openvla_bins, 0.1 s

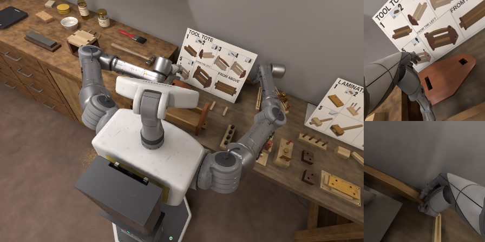R 460 -258 1315, -35 46 82, 42 -70 57, 14, tips 16 35 134, 25 65 135, 7 65 135, -11 67 132. L -49 -225 1189, -9 54 84, -43 74 -52, 104, tips 6 33 119, 25 -135 119, 7 -135 120, -12 -135 116. Base. Camera 1815, 10 -54 -84

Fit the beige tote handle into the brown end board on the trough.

132 130 127 129 129 127 37 128 128 128 128 128 128 128 128 128 128 128 128 128 128 128 128 128 128 255 128 128 128 128 128 128 128 128 128 128 128 128 128 128 128
